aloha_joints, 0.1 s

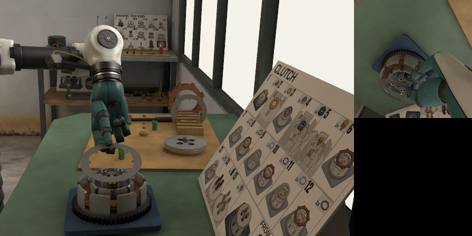R joints -3 49 89 14 -92 -79, 291 -658 914, -17 -93 -31, 6 31 -95, 0, tips 15 40 124, 23 52 125, 7 52 125, -10 43 56, -22 42 51. Torso joints 406. Base. Camera 57 -1351 1175, 46 84 -28, 88 -47 4
[-0.047, 0.854, 1.561, 0.251, -1.614, -1.386, 0.00, 0.015, 0.040, 0.124, 0.023, 0.052, 0.125, 0.007, 0.052, 0.125, -0.010, 0.043, 0.056, -0.022, 0.042, 0.051, 0.406, 0.000, 0.000, 0.000]

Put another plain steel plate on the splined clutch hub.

[-0.013, 0.830, 1.506, 0.264, -1.604, -1.442, 0.00, 0.016, 0.057, 0.118, 0.021, 0.045, 0.122, 0.006, 0.043, 0.121, -0.010, 0.043, 0.055, -0.021, 0.042, 0.051, 0.406, 0.000, 0.000, 0.000]
